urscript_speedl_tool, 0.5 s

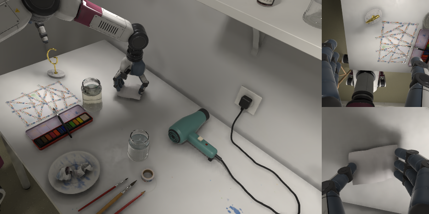R -35 701 841, -5 100 1, -96 -5 26, 68, tips 0 -44 145, 23 42 146, 0 42 147, -23 42 146. L -389 505 875, 0 100 0, 72 0 -70, 126, tips 0 76 145, 23 -74 147, 0 -74 147, -23 -74 147. Camera 1481, 9 68 73, 99 -13 0

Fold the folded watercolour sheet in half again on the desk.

speedl(in_tool([-0.004, 0.000, 0.033, 0.00, 0.00, 0.01]), a=5) # right
rq_move(119) # right
set_thumb([0.000, 0.000, 0.000]) # right
set_index([0.000, 0.000, 0.000]) # right
set_middle([0.000, 0.000, 0.000]) # right
set_ring([0.000, 0.000, 0.000]) # right
speedl(in_tool([0.000, 0.000, 0.000, 0.00, 0.00, 0.00]), a=5) # left
rq_move(0) # left
set_thumb([0.000, 0.000, 0.000]) # left
set_index([0.000, 0.000, 0.000]) # left
set_middle([0.000, 0.000, 0.000]) # left
set_ring([0.000, 0.000, 0.000]) # left
